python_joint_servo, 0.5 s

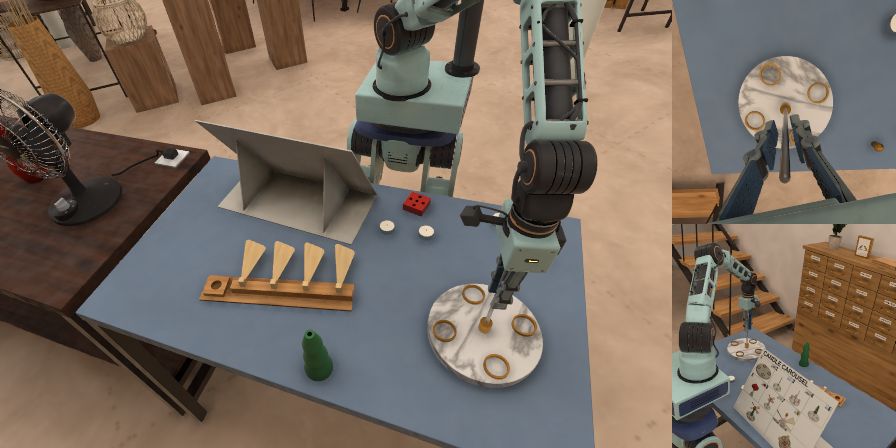R joints -51 50 -29 81 24 55 93, 525 303 159, 1 -3 -100, -97 -23 0, 22. Torso joints 430. Base. Camera 967 216 771, -62 -30 -73, -35 93 -9
arm.servo_j([-0.883, 0.875, -0.506, 1.420, 0.427, 0.964, 1.628])
arm.gripper.move(0.022)
torso.move(0.430)
base.move(0.000, 0.000, 0.000)

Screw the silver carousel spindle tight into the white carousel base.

arm.servo_j([-0.693, 0.814, -0.222, 1.441, 0.207, 0.910, 0.642])
